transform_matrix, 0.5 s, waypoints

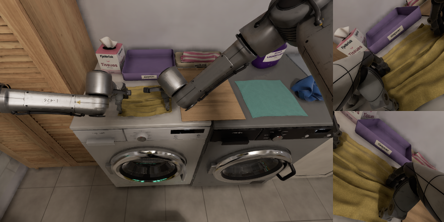R 656 1 16, 1 0 -100, 100 0 1, 66, tips 12 10 134, 25 93 135, 6 92 135, -11 92 132. L 643 199 15, 1 0 -100, -100 0 -1, 77, tips 11 -4 134, 25 -99 136, 7 -97 135, -11 -97 132. Base. Head 0 49. Camera 133 1 548, 66 0 -75, 0 -100 0
right matrix: -0.002 1.000 0.007 0.656 1.000 0.002 0.001 0.001 0.001 0.007 -1.000 0.016; gripper: 0.066; thumb: 0.012 0.010 0.134; index: 0.025 0.093 0.135; middle: 0.006 0.092 0.135; ring: -0.011 0.092 0.132
left matrix: 0.001 -1.000 0.007 0.643 -1.000 -0.001 0.002 0.199 -0.002 -0.007 -1.000 0.015; gripper: 0.077; thumb: 0.011 -0.004 0.134; index: 0.025 -0.099 0.136; middle: 0.007 -0.097 0.135; ring: -0.011 -0.097 0.132
base: 0.000 0.000 0.000
head: 0.000 0.851

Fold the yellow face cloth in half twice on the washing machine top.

right matrix: -0.001 1.000 -0.007 0.652 1.000 0.001 0.004 -0.001 0.004 -0.007 -1.000 0.011; gripper: 0.085; thumb: 0.010 0.000 0.133; index: 0.025 0.098 0.135; middle: 0.007 0.103 0.135; ring: -0.011 0.099 0.132
left matrix: 0.002 -1.000 -0.006 0.642 -1.000 -0.002 0.007 0.200 -0.007 0.006 -1.000 0.011; gripper: 0.097; thumb: 0.010 0.007 0.133; index: 0.025 -0.104 0.136; middle: 0.007 -0.109 0.135; ring: -0.011 -0.104 0.132
head: 0.006 0.858
